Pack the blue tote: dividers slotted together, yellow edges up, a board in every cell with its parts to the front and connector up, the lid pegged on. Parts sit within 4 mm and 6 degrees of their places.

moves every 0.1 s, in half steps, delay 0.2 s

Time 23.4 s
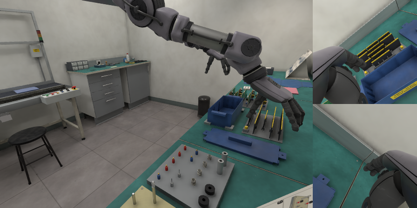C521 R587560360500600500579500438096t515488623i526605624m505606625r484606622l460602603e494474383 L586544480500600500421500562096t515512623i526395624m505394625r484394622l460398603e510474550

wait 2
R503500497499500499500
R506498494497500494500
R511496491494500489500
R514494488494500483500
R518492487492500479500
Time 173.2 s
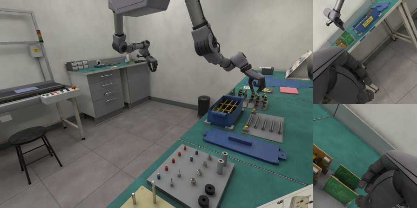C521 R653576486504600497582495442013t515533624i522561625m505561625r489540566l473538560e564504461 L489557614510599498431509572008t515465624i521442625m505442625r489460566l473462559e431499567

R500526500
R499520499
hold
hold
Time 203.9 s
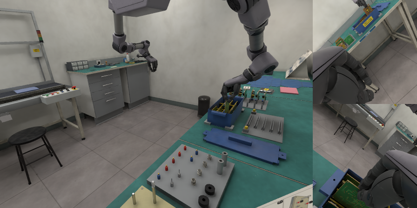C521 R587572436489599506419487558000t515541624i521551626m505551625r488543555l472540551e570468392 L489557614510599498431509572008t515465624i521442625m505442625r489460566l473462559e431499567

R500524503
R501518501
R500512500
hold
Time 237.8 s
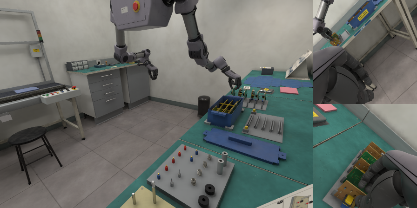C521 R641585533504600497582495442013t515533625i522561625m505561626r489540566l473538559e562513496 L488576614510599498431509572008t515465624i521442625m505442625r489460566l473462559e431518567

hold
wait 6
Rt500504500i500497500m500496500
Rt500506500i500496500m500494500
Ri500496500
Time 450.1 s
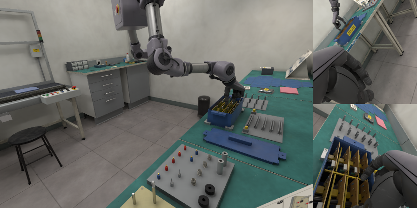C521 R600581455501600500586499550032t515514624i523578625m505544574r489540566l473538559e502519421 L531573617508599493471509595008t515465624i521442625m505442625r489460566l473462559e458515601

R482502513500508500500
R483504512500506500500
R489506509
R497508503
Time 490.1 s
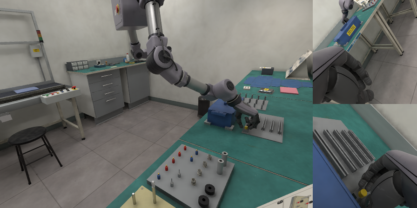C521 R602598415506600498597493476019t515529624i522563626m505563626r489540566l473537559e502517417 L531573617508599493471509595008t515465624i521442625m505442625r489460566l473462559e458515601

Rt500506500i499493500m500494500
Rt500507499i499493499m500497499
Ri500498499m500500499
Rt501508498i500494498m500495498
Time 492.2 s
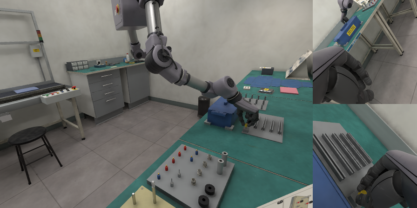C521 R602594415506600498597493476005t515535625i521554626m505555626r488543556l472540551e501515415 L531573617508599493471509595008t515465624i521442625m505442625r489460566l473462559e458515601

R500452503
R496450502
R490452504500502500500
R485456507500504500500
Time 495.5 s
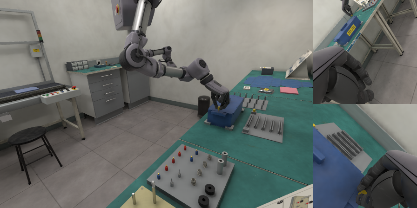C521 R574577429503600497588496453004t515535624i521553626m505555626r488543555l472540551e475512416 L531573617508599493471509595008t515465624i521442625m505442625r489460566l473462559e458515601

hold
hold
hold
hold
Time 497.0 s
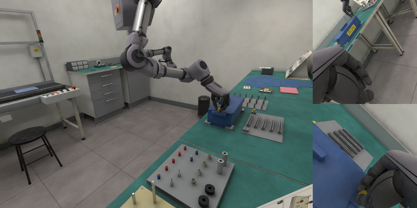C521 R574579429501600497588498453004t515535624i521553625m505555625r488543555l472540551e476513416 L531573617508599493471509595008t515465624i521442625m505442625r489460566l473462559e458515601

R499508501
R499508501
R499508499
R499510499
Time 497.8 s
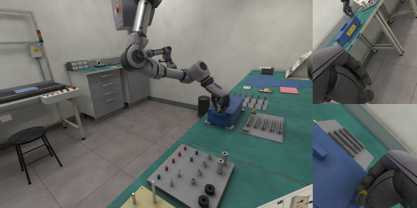C521 R574580429501600497588497453004t515535624i521553625m505555625r488543555l472540551e476513417 L531573617508599493471509595008t515465624i521442625m505442625r489460566l473462559e458515601

Rt500499500i500499500m500499500
R497506500i500501500m500501500
hold
Rt500500499i500501500m500501500
Rt500499500i500501500m500501500
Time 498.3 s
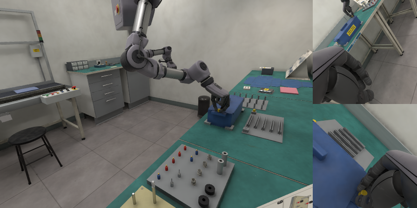C521 R574580429501600497588497453007t515533625i521554626m505556626r488543555l472540551e476513417 L531573617508599493471509595008t515465624i521442625m505442625r489460566l473462559e458515601

Rt500497500i500503500m500503500
R500500500t500497500i500503499
Rt500496500i500504499m500503499
Rt500494500i501507499m500504499r500498504l500499503
R500498500t500497500i501506500m500504500r500499505l501498505
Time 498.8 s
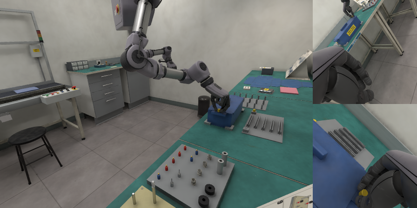C521 R574580429501600497588498453011t515532624i521556626m505559626r488543555l472540551e476513417 L531573617508599493471509595008t515465624i521442625m505442625r489460566l473462559e458515601

R500496500t500498500i501506500m500504500r500499505l501498506
R499492501500500497500t500501501i500503501r500499506l500499505
R499488501t500502500m500501500
R496486502r500499504l500500502
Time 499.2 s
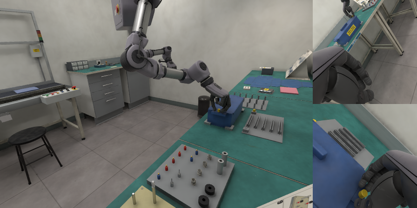C521 R574580429501600497588498453021t515527624i522563625m505563625r488542560l473538555e476513417 L531573617508599493471509595008t515465624i521442625m505442625r489460566l473462559e458515601

R497486500500500497500r500499502
R499486501r500499502l500500501
R500488503500500497500
R500490503
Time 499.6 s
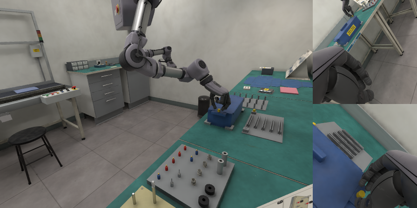C521 R574577429503600497588496453021t515529624i522565626m505564625r489541565l473538559e474512416 L531573617508599493471509595008t515465624i521442625m505442625r489460566l473462559e458515601

hold
hold
hold
Rt500503500i500497499m500497500
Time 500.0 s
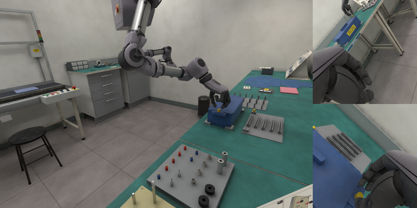C521 R574575430504600497588495453020t515529624i522565626m505564625r489540566l473538559e474512416 L531573617508599493471509595008t515465624i521442625m505442625r489460566l473462559e458515601

R500502500m500499500
Rt501509498i500494499m500496499r500500498l500500498
Rt500501500i500499500m500499500r500501500l500500501
Rt500503499i500499500m500498499l500499500
Rt501508498i500497499m500495499r500500498l500500499
Rt500499501i500498501m500498501r500499500l500500501
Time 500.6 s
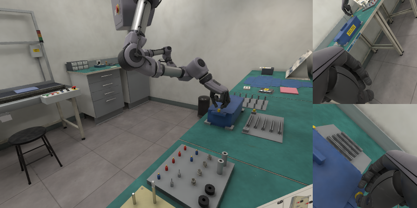C521 R574576430504600497588495453010t515535623i522560625m505561624r489540565l473538558e474512416 L531573617508599493471509595008t515465624i521442625m505442625r489460566l473462559e458515601

Rt500497501i500501501m500501501l500500501
Rt500503499i500498499m500499499r500501500l500500499
Rt500500501i500499500m500499500r500500501l500501500
R499502499t500502501i500496500m500496501r500500501l500500501
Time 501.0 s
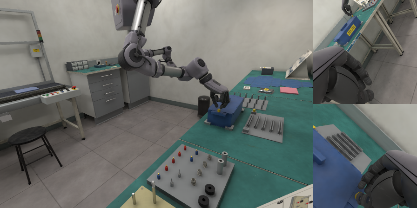C521 R574576430504600497588495453008t515536624i522559625m505559625r489540565l473537560e474512416 L531573617508599493471509595008t515465624i521442625m505442625r489460566l473462559e458515601

Rt499500501l500500501
Rt500503500i500495500m500496500
Rt500504500i500495500m500494500
Rt500504500i500495500
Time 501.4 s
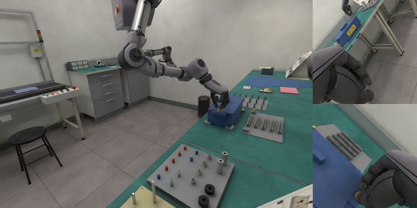C521 R573576430504600497588495453004t515537624i521557625m505557626r489540566l473538560e474512416 L531573617508599493471509595008t515465624i521442625m505442625r489460566l473462559e458515601

Rt500504500
Rt500504499i500497499m500498499
Rt501510496i499493497m500495497r500500498l500500498
Rt502517493i499490496m500491495r500500497
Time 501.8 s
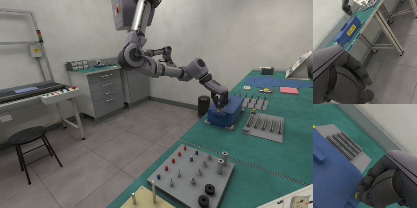C521 R573576430504600497588495453000t515541625i521552626m505551626r489540566l473538559e474512416 L531573617508599493471509595008t515465624i521442625m505442625r489460566l473462559e458515601

Rt502520492i499489496m500491495r500500497l500500497
Rr500500497
Rr500500497l500500498
Rr500500497l500500498
Rt503516493r500500497l500500498
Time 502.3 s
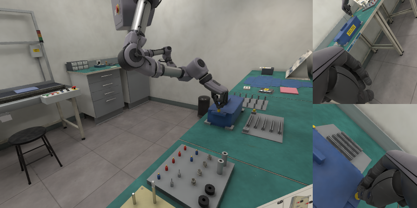C521 R573576430504600497588495453000t515544624i521552626m505548624r489540562l473538556e474512416 L531573617508599493471509595008t515465624i521442625m505442625r489460566l473462559e458515601

Rm500493497r500501497l500500498
Rl500501498
Rr500501498l500501498
Rt502514494i499491496m500495496r500501499
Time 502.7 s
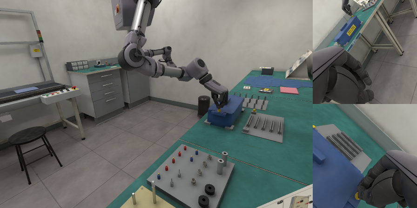C521 R573576430504600497588495453000t515544624i521552626m505548624r489540559l473538554e474512416 L531573617508599493471509595008t515465624i521442625m505442625r489460566l473462559e458515601

Rt502514495m500495497r500501499l500501499
Rt502517493i499490496m500494496r500501499
Rt503518492i499489495m500493496r500501499l500501499
Rt503518493i499489496l500501499
Rt502517493
hold
Rt502514494i499490496m500495497
Ri499491496
Rr500500501l500500501
Rt502515494i499490496m500494497
Rt503517493i499489496m500493496
Rr500500499l500500499
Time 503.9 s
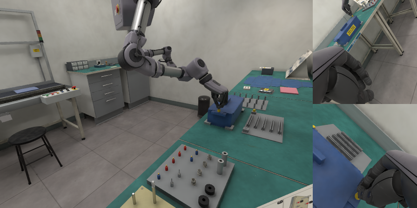C521 R573576430504600497588495453000t515544624i521552626m505549624r488542557l472540552e474512416 L531573617508599493471509595008t515465624i521442625m505442625r489460566l473462559e458515601

Rt502515494i499490496r500500499l500500499
Rm500494497
hold
hold
Rl500500501
hold
Rr500500501
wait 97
R500502500
R501502499
R501504499
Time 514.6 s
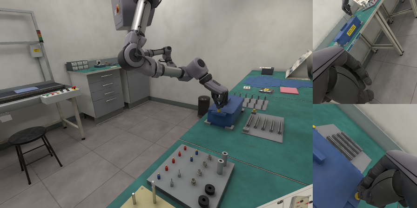C521 R573576430504600497588495453000t515544624i521552626m505549624r488543557l472540552e474512416 L531573617508599493471509595008t515465624i521442625m505442625r489460566l473462559e458515601

R501504499
R501506499
R500506500
R500506500t503517493i499488495m500493496
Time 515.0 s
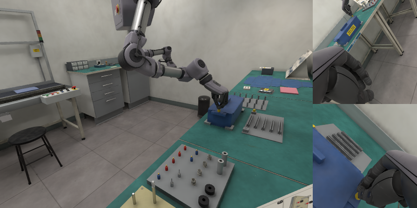C521 R574577429504600497588495453000t515544624i521552626m505549624r488543557l472540552e474512416 L531573617508599493471509595008t515465624i521442625m505442625r489460566l473462559e458515601

R499508501t502511496i499491497m500495498
R499510501t501506498i500495498m500498499r500499501l500499501
R497514500r500499502l500499502
R499514499r500499503
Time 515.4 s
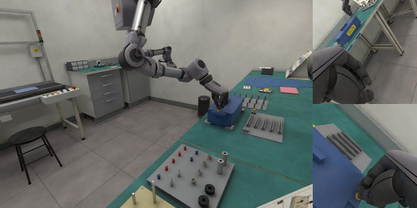C521 R574577429505600497588495453000t515544624i521551626m505548624r488543557l472540552e474512416 L531573617508599493471509595008t515465624i521442625m505442625r489460566l473462559e458515601

R497512500l500499502
R497512500r500500502
R497512500
R497512500l500500501
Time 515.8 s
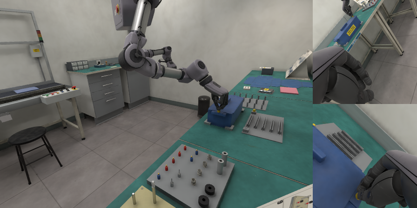C521 R574578429505600497588495453000t515543624i521552626m505548624r488541560l473539554e474512417 L531573617508599493471509595008t515465624i521442625m505442625r489460566l473462559e458515601

Rt501508497i499494498m500498500
Rt501509497i499493498m500497500
Rt502511496m500497499r500500499l500500499
Rt502512496i499492497m500496499
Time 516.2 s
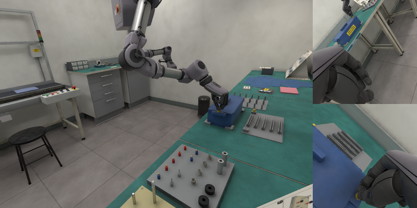C521 R574578429505600497588494453000t515542624i521552626m505548624r488541561l473539555e474512417 L531573617508599493471509595008t515465624i521442625m505442625r489460566l473462559e458515601

Rt502513495m500496498r500500498l500500498
R497510500t502514495i499491497l500501498
R497508500t502516494m500495498r500500498
R497504500i499490496
R497500500t502518493m500494497r500501498l500500499
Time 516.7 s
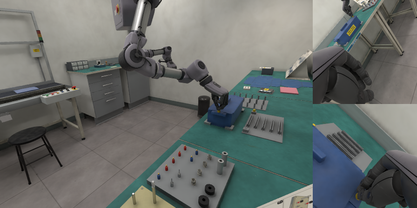C521 R574578429505600497588495453000t515542624i521551626m505547624r488541559l473539553e474512417 L531573617508599493471509595008t515465624i521442625m505442625r489460566l473462559e458515601

R500494500t502516493
R504488501t502509497i500495498m500498499r500501500
R513480501t502510496i500494497r500500501l500500501
R521476504m500497498
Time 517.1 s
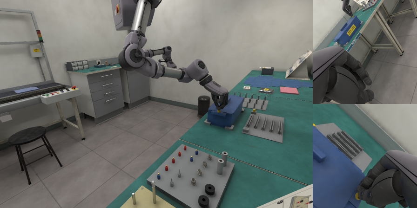C521 R574577429504600497588495453000t515543624i521551626m505548624r488542557l472539552e474512416 L531573617508599493471509595008t515465624i521442625m505442625r489460566l473462559e458515601

R534480511500492500500t501504498i500499499m500503499r500499503l500499502
R549486522500486500500t500490500i501511501m500513501r500499505l500499504
R564496531500478500500t500481501i502516500m500515501r500499506l500498506
R574500535500474500500t500481501m500517501r500499505l500499505
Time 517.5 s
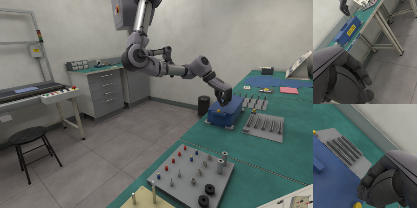C521 R579573431504600497590495456000t515543623i521553626m505550624r488542559l473539554e477513415 L531573617508599493471509595008t515465624i521442625m505442625r489460566l473462559e458515601

R579502536500472500500i501510499m500511500r500499504
R580502538501472499500
R579502539501470499500
R576502537500472500500
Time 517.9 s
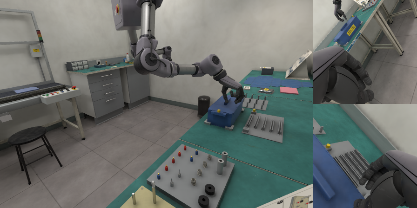C521 R594573438505600498596495473029t515525624i522569625m505568625r489540566l473538559e489517420 L531573617508599493471509595008t515465624i521442625m505442625r489460566l473462559e458515601

R577502535500472500500
R576500537500472500500
R577500535500472500500
R579500534501472499500
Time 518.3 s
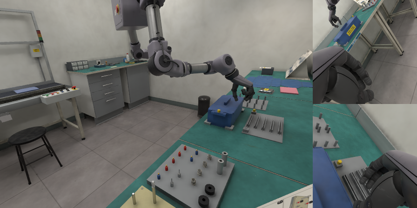C521 R610574446505600499600495493031t515524624i523570625m505570625r489540566l473538559e503521426 L531573617508599493471509595008t515465624i521442625m505442625r489460566l473462559e458515601

R576506534501472499500
R569516532500474500500
R556530531500476500500
R544540529500478497500
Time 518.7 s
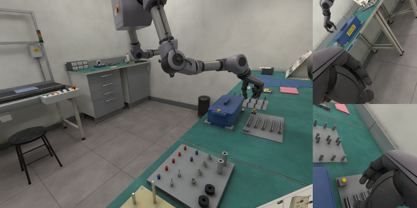C521 R626575453505600501599495514031t515524624i523570625m505570625r489540566l473538559e518521433 L531573617508599493471509595008t515465624i521442625m505442625r489460566l473462559e458515601

R537548527500480497500
R535552528500482500500
R529544522500486500500
R520536514500492500500
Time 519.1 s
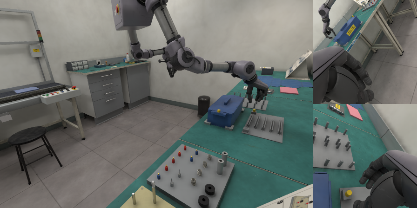C521 R635583459505600502596495529031t515524624i523570625m505570625r489540566l473538559e530519442 L531573617508599493471509595008t515465624i521442625m505442625r489460566l473462559e458515601

R510532507500496500500
R503528503
R500526500
R499526499
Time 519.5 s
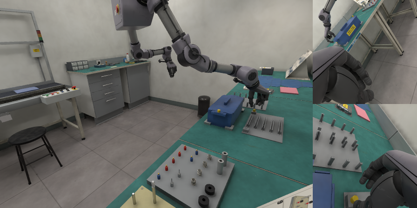C521 R639591462504600502594495534031t515524624i523570625m505570625r489540566l473538559e539516448 L531573617508599493471509595008t515465624i521442625m505442625r489460566l473462559e458515601

R500522500
R499522501
R500516503
R501512501
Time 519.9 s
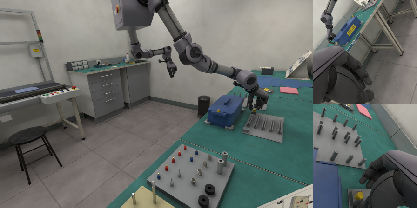C521 R639596462505600502594495534031t515524624i523570625m505570625r489540566l473538559e541515450 L531573617508599493471509595008t515465624i521442625m505442625r489460566l473462559e458515601

hold
R500502500
hold
hold
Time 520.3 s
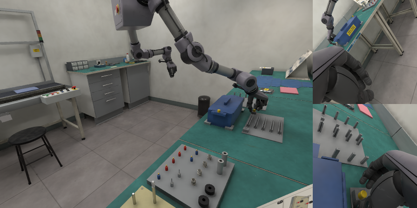C521 R639598462505600502594495534031t515524624i523570625m505570625r489540566l473538559e543514451 L531573617508599493471509595008t515465624i521442625m505442625r489460566l473462559e458515601

R499498501
R499496501t500502500i500499500m500499500
Rt500505500i500496500m500496500
hold
Rt500504500i500496500m500495500
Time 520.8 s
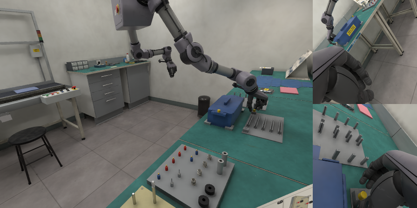C521 R639597462505600502594495534030t515525624i523570625m505569625r489540566l473538559e543514451 L531573617508599493471509595008t515465624i521442625m505442625r489460566l473462559e458515601

Rt500504500i500496500m500495500
Ri500496500
Rt500503500i500496500m500495500
Rt500503500i500496500m500495500
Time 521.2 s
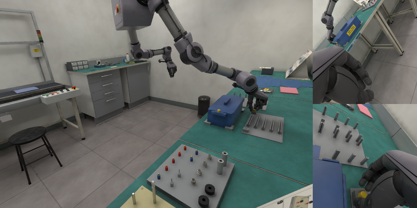C521 R639598462505600502594495534019t515530624i522564625m505563625r489540566l473538559e543514451 L531573617508599493471509595008t515465624i521442625m505442625r489460566l473462559e458515601

Rt500504500i500496500m500495500
Rt500504500i500496500m500495500
Rt500499500i500496500m500499500
Ri500495500
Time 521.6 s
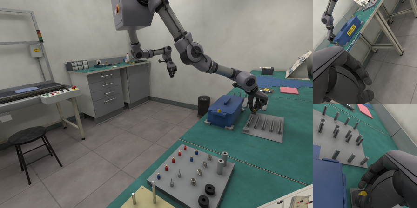C521 R639598462505600502594495534011t515533624i522560625m505558625r489540566l473538559e543514451 L531573617508599493471509595008t515465624i521442625m505442625r489460566l473462559e458515601

Ri500495500m500501499
Ri500495500
Rt500504499i500499499m500498499
Rt501511497i500497498m500494498r500500498l500500499
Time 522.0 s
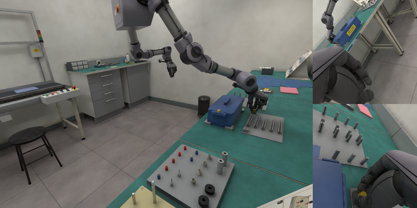C521 R639598462505600502594495534009t515532624i521554625m505558625r489540566l473538559e543514451 L531573617508599493471509595008t515465624i521442625m505442625r489460566l473462559e458515601

Rt501515495i500495497m500492497r500500497l500500497
Rt501513496
R500498500m500492497r500500497
R499496499r500500497l500500498
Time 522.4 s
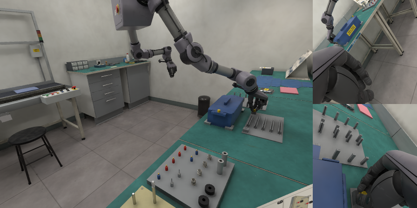C521 R639598462505600502594495534004t516536623i521552624m505557625r489540564l473538557e543514451 L531573617508599493471509595008t515465624i521442625m505442625r489460566l473462559e458515601

R499492499m500491496l500500498
R499488501t500512497i500496499r500500497l500500498
R500486503t500512496l500501498
R501486501t500513496i500495499m500490496r500501497l500501498
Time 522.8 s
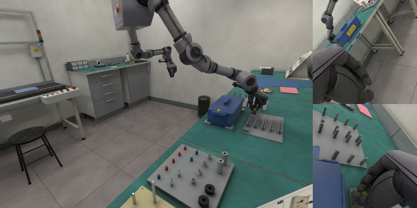C521 R639596462505600502594495534003t516536623i521551624m505557625r489540561l473538555e542514451 L531573617508599493471509595008t515465624i521442625m505442625r489460566l473462559e458515601

R501486499t500514495m500489495r500501497l500501498
R500484500i500495498l500501498
R499472501t500515495r500501498
R497458503l500501499
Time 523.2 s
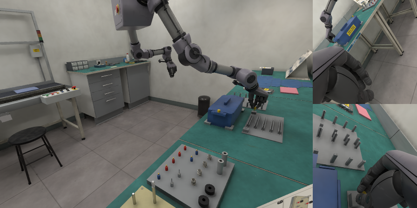C521 R639593462505600502594495534003t516536624i521551624m505557625r488541557l473539553e540515449 L531573617508599493471509595008t515465624i521442625m505442625r489460566l473462559e458515601

R499452501t501516494m500488494r500502499l500501499
R499452501t501517494i500495498
R497454509500498500500m500487494
R491458519500494500500
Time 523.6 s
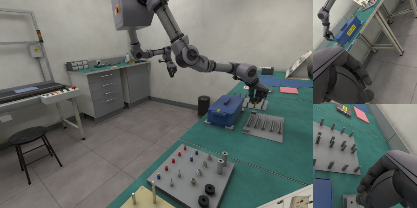C521 R638585463505600502594495534002t515536624i521550624m505557625r488543556l472540551e537517447 L531573617508599493471509595008t515465624i521442625m505442625r489460566l473462559e458515601

R482466530500490500500
R475468537500488500500
R473472540500488500500
R470472540501488501500
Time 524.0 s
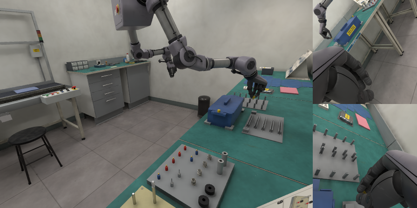C521 R636577467505600502592495538002t515536624i521550624m505557626r488543555l472540551e533518445 L531573617508599493471509595008t515465624i521442625m505442625r489460566l473462559e458515601

R470480537501488501500
R470486537500488500500
R467496535500490500500
R464502535501490501500m500486493
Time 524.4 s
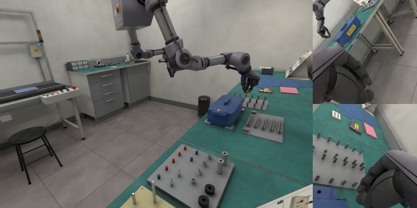C521 R630572475505600502589495546002t515536624i521550624m505557626r488543555l472540551e528520447 L531573617508599493471509595008t515465624i521442625m505442625r489460566l473462559e458515601

R464504535501490501500
R464504535500490500500
R467504535500492500500
R472508529500492500500
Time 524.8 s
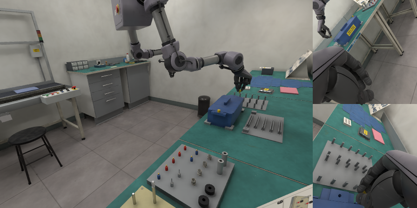C521 R623572482505600503585495552002t516536624i521550624m505557626r488543555l472540551e523522450 L531573617508599493471509595008t515465624i521442625m505442625r489460566l473462559e458515601

R485510516
R494514506i500496498m500486492
R500512500
R500508500
